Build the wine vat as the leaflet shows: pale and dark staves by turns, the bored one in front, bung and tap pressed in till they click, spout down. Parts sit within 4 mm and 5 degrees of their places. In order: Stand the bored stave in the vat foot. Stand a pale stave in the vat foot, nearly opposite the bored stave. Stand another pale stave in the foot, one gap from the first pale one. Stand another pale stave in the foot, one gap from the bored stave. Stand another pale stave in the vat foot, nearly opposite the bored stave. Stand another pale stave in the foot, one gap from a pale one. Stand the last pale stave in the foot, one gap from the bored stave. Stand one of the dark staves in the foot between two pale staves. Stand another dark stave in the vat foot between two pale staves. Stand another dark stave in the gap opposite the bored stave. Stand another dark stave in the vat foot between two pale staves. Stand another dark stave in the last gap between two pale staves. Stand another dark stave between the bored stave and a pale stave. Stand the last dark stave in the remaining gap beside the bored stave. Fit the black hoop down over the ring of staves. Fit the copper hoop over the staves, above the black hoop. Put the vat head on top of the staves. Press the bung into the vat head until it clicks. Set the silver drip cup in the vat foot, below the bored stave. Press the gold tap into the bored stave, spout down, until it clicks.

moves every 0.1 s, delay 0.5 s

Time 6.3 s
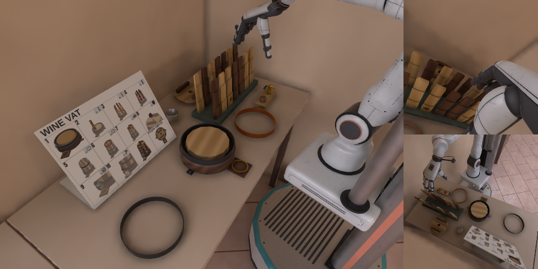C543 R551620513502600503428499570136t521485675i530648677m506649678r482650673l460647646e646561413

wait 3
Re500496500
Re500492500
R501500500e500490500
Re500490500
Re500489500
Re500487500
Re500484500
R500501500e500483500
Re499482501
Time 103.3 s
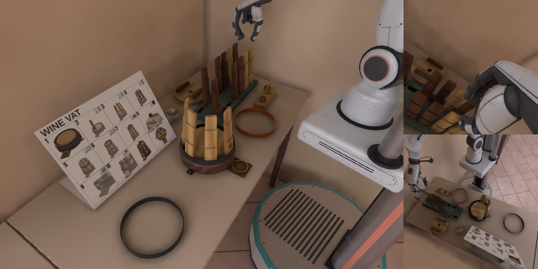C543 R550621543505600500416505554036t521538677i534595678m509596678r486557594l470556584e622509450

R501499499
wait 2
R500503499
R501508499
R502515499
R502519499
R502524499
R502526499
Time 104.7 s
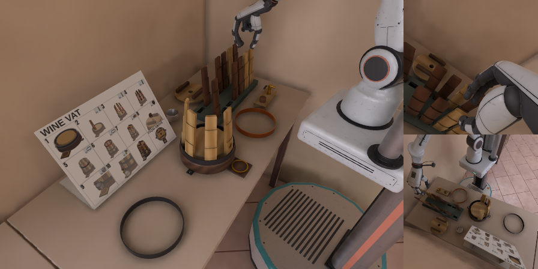C543 R550632543506600500416505554036t521538677i534595678m509596678r486557594l470556584e620510454

R501507498
hold
R501500499
hold
hold
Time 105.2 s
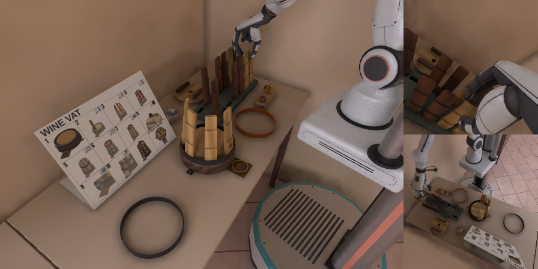C543 R551642542506600500416505554036t521538677i534595678m509596678r486557594l470556584e618513459

Rt500503500i500497500m499496500
Rt500505500i500495500m499494500
Ri500495500m500494500
Rt500504500i500495500m500494500
Rt500504500i500495500m500494500
Rt500504500i500495500m500494499
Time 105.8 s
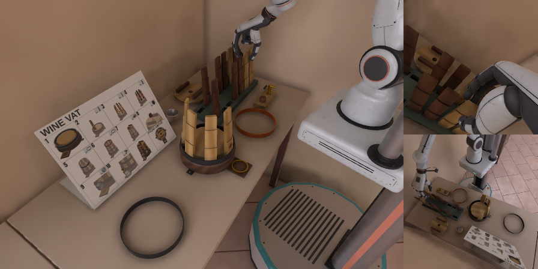C543 R551644542506600500416505554036t521538677i534595678m509596678r486557594l470556584e617513460

Rt500504500i500494500m500494499
Rt500504500i500494500m500494500
Rt500504500i500494500
Rt499504500i500494500m500495500
Rt499499500i500494500m500500499
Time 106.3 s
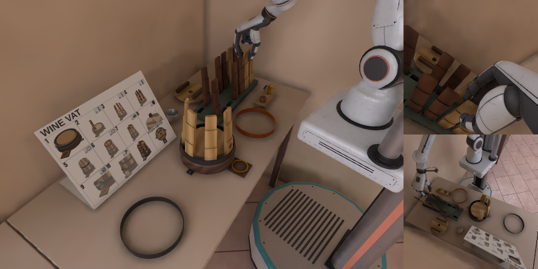C543 R551644542506600500416505554021t522544677i534588678m509586678r486557594l470556584e617513460

Rt500502499i500498499m500498499
Rt501516495i498494497m500493497r500500498l500500499
Rt503530490i497490495m499487494r500500496l501500496
Rt504537485i496484493m499483491r500500496
Rr500500496l501501496
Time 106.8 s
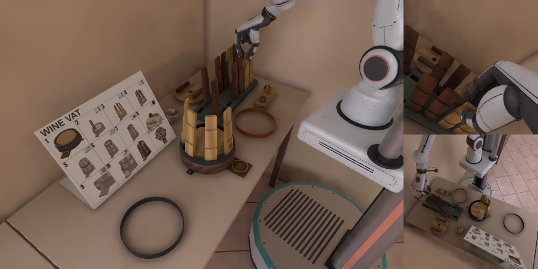C543 R551644542505600500416505554009t522549677i534579679m509579679r486557594l470556584e617513460

R500495500i496483493m498483491r500500496l501501496
R499489500r500500496
R499483500r500501496l500501497
R501479500r500501496l500501497
R505476497500499501500
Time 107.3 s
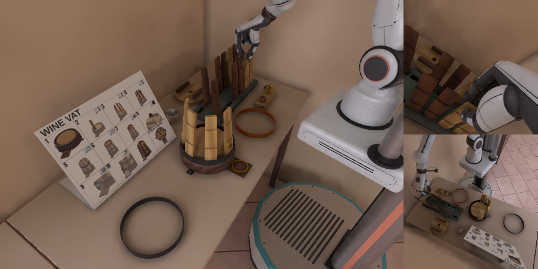C543 R551644542506600500416505554005t522551676i534577678m509578678r486557590l470556581e617513460

R511475492500497501500i497482493r499501496l500501497
R520476485501495501500
R525479479501492501500
R521484474500488501500r500502498l500501499
R513488472499486500500
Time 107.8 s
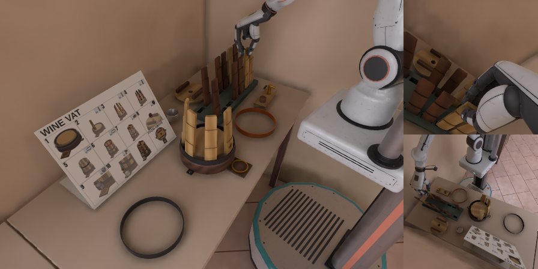C543 R550638543505600500416504554005t521552676i533578678m509578678r486558584l470558576e619512457

R504492472499485500500
R496495474499484500500
R491497474499483499500
R488498474499483499500
R487499474498484500500
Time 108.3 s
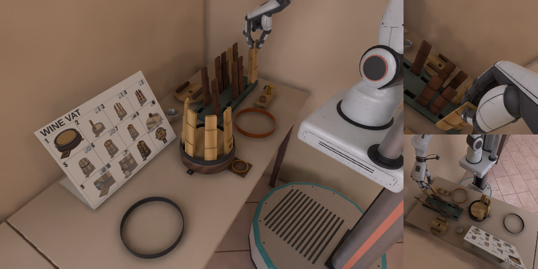C543 R560626534502600503410501543005t522552676i534577678m509578678r486559580l469559573e627507444

R487500475498484500500
R487499476499484500500
R487499475499484501500
R488499474499483501500
R489499476499484500500
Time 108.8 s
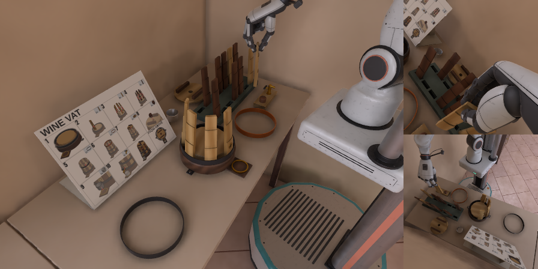C543 R557624519502600504401502514005t522552676i534577678m509578678r486560580l469560572e629506439

R489499476499484500500
R490499475499484500500
R491499475499484501500
R490498476499484501500
R489497475499484500500
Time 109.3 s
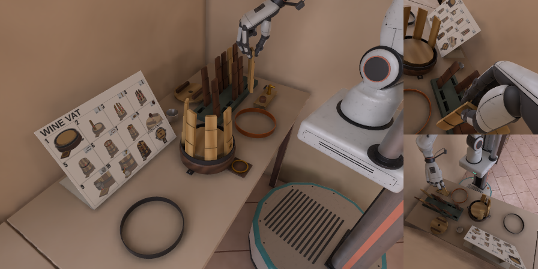C543 R551623505501600504401502484005t522552676i534577678m509578678r486560580l469560572e627506439

R488497476499484500500
R489498476498485500500
R489499476498485500500
R488498475499484501500
R488498475499484501500
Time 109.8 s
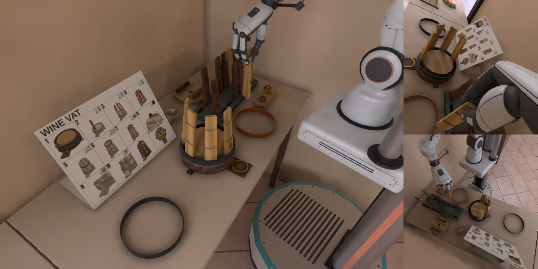C543 R545623492500600505411502455005t522552676i534577678m509578678r486560580l469560572e625506439

R488498477499484500500
R487497479499484500500
R486498480499484500500
R484499482499484501500
R483500486499484501500
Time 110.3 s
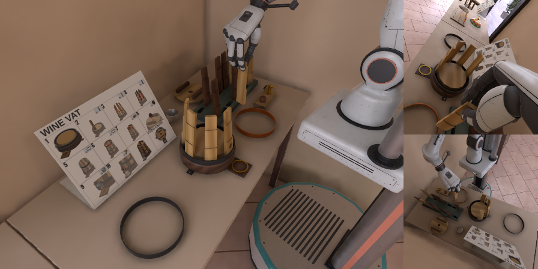C543 R539622478499600504428502430005t522552676i534577678m509578678r486560580l469560572e621507440

R484500489499485500500
R484500491499485500500
R483500492499485500500
R482501493499485500500
R481501493499484500500
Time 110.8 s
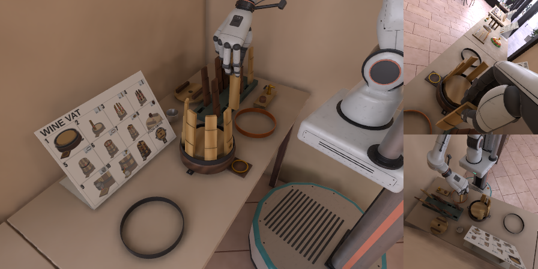C543 R532621467498600503453502412005t522552676i534577678m509578678r486560580l469560572e614508442

R481500493499484501500
R480499493499484501500
R481499493500485500500
R481499494500485500500t505534486i495482492r499501499
R481499493499484500500
